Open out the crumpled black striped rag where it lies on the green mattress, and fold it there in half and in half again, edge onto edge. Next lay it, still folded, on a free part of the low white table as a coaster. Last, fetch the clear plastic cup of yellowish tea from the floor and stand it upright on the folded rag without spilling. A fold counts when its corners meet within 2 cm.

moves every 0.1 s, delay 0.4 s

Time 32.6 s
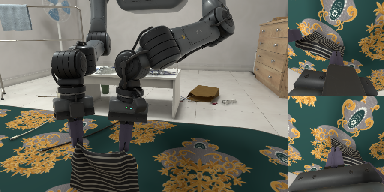C518 R453572369501599487586506550003e452510467 L485572363486598490599515507002e557495415

hold
hold
hold
hold
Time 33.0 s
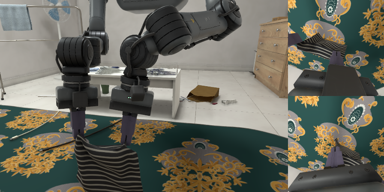C518 R455565367496599487587510548003e451509465 L487565358483598490598516490002e558492411

R502500500 L501500499
R502500500 L501500499
hold
hold
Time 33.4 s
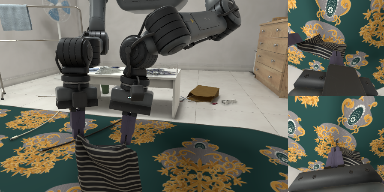C518 R455566367496599487587510548003e451508465 L487565359483598490598516490002e558492411

hold
hold
hold
hold
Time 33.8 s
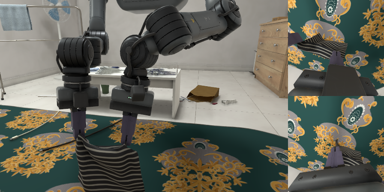C518 R455566367496599487587510548003e451508465 L488565358483598490598516490002e558491411

hold
hold
hold
hold
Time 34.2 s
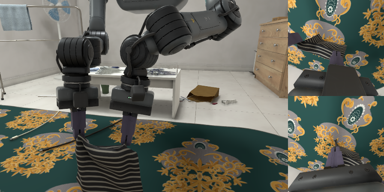C518 R455566367496599487587510548003e451508465 L488565358483598490598516490002e558491411

hold
hold
hold
hold
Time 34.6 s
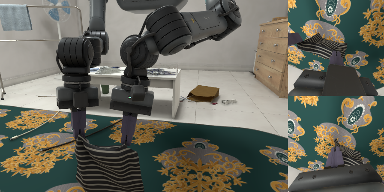C518 R455566367496599487587510548003e451508465 L488565358483598490598516490002e558491411

hold
hold
hold
hold
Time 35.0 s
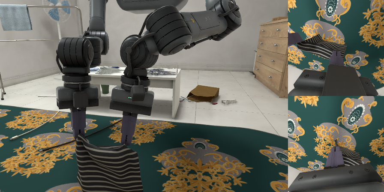C518 R455566367496599487587510548003e451508465 L488565358483598490598516490002e558491411

hold
hold
hold
hold
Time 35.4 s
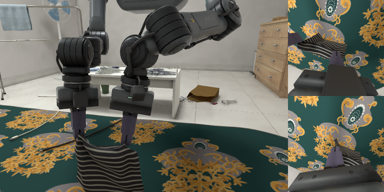C518 R455566367496599487587510548003e451508465 L488565358483598490598516490002e558491411

R500501502 L501501502
R502505510 L503506510
R504510520 L506511520500501500500
R507516533 L509517532
R509520542 L512522541
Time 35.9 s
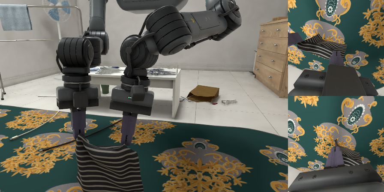C518 R455566367496599487587510548003e451508465 L488565358483598490598516490002e558491411

R511522546 L513523545501501500500
R512521546502500500500 L513521545502501500500
R512519544 L513519544502500499500
R512519543503500499500 L513519544503500499500
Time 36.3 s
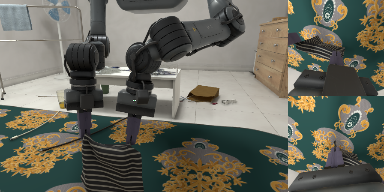C518 R457571377496599486587510548003e450513473 L490570368483598490598516490002e564496415

R512521544504500499500 L512521544504501499500
R512523545504500499500 L513524544504501499500
R512526543505500499500 L512526543505501499500
R511529541506500498500 L512528541505501499500
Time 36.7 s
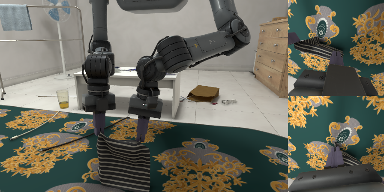C518 R463579398496599488587509548003e449519490 L496580388484598493598515490002e574504425

R511528535506500498500 L510527535506501498500
R510526530507500498500 L509526530507501498500
R507525526509500498500 L507525526509501498500
R506523523510500497500 L507523523509502497500
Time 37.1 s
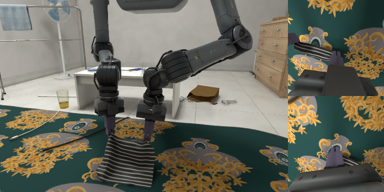C518 R468590417498600496587504549003e449520505 L502591408485599500598514490002e581509434

R506520520509500497500 L505520519509502497500e489505506
R504516516507500498525 L505516516507501498526
R502509510504500499500 L502509510504500499500
R501503504 L502503504
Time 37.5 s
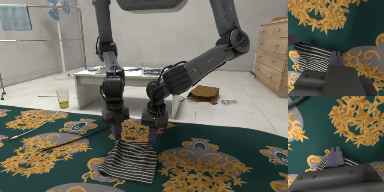C518 R472602431502600508587495548003e453520511 L506602421489599512599512490002e582511439

L500500501
R499498501 L501498500
R494491503499500500500 L506491499499500500500
R489483505497499501532 L512483499498498500534
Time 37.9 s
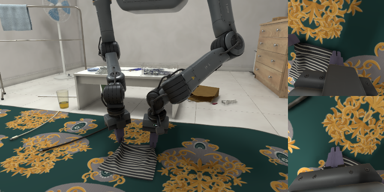C518 R474608436504599516587488548003e457520510 L508608427492598520599511490002e578513441

R489481503497496501500 L511482497497490499500
R492484500497493500500 L507484495498482498500
R493486496497491500500 L504486493499478497500
R493489494498490500500 L502488491499476497500
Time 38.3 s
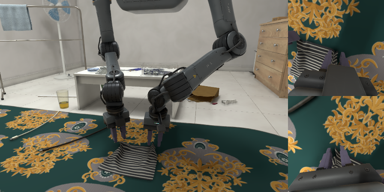C518 R472605437504599515587489548035e456520512 L509605426491598519599511490035e580513441

R494490494498491500500 L500490492499475497500
R495490495498491500500 L500491493499475497500
R496491496498491500500 L501491494499476496500
R497491496498491500500 L501491495499476496500e494505513
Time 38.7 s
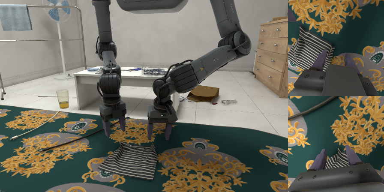C518 R468598437502599511581492558060e452520517 L512598424490599513598507517060e586513444

R496490495498490500500 L500491494499475497500
R495490495498491500500 L500491493499475497500
R495491495498491500500 L501490493499476496500
R496491495498491500500 L501490493499475496500
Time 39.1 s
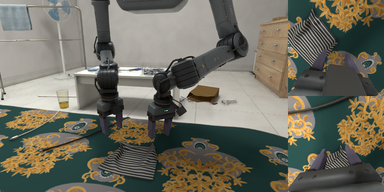C518 R466594435501600508572494569060e449520517 L513594421491599508585503552060e586514448

R496491495498491500500 L501491494499475497500
R496490495498490500500 L501490494499476497500e479507518
R496490495498490500500 L501490493499476497500e467509533
R496491495498491500500 L500491495499478497500e464508538
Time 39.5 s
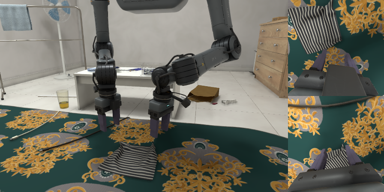C518 R464590432500600505561496579060e447520518 L513589418494600504560501580060e583516454

R496493497498493500500 L501494498500483497500e474504529
R498495498499495500500 L501495498499488497500e486501518
R500497498 L502497498499493498500e496500508
hold
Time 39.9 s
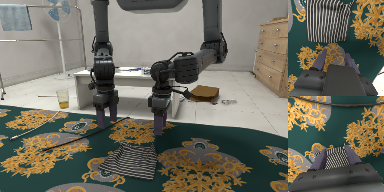C518 R463585430500600501549499587060e446520518 L514585415497600501526500597060e573520463

L501499498
hold
hold
hold
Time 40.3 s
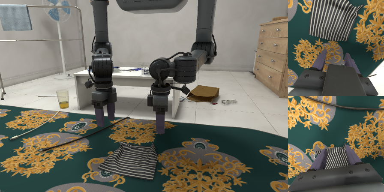C518 R462583429499600500544500590060e446520518 L514583415500600500510500599060e565521472

R499500501 L499500501
R499500502 L499500501
L499500501
hold
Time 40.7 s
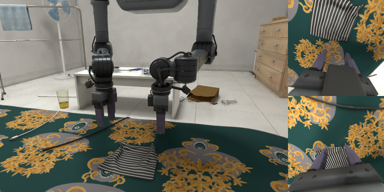C518 R462583429499600500544500590060e446520518 L514583414500600500511500599060e565521472

hold
hold
R503508495499499500513 L498508500500500500518
R507518490 L496517501e526498482
